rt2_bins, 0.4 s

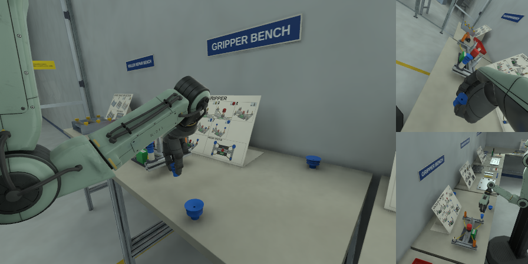R 387 -64 930, 0 0 -100, 73 68 0, 18, tips 20 37 148, 31 75 150, 8 74 149, -13 50 70. Base. Camera -126 -319 1193, 92 31 -26, 30 -95 -7

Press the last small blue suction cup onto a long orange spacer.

0 129 129 144 128 128 128 247 128 128 128 128 128 128 128 128 128 128 129 126 128 128 128
